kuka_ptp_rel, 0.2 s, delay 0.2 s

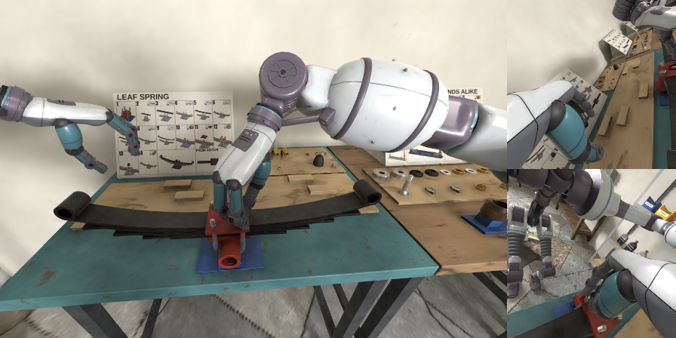R joints 129 39 -79 112 132 -80 -60, 545 -5 124, -5 5 -100, -69 72 7, 0, tips 13 49 151, 35 68 154, 7 61 150. L joints -22 106 70 110 116 -46 -20, 719 298 169, 17 -20 -97, -63 73 -26, 57, tips 21 -19 153, 30 -97 155, 6 -96 155. Torso joints 269. Base. Head -4 31. Camera 271 -7 391, 85 -6 -52, -7 -100 0

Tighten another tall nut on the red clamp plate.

R: PTP_REL {A1 0.06, A2 -0.14, A3 0.01, A4 0.07, A5 -0.03, A6 0.08, A7 0.19}
R: GRIP(32.0)
R: SET_thumb({thumb_x 2.5, thumb_y -4.6, thumb_z 0.3})
R: SET_index({index_x -0.4, index_y -0.6, index_z 0.0})
R: SET_middle({middle_x 0.9, middle_y 3.7, middle_z 0.9})
L: PTP_REL {A1 0.01, A2 -0.11, A3 0.02, A4 0.02, A5 0.05, A6 -0.03, A7 -0.08}
L: GRIP(56.7)
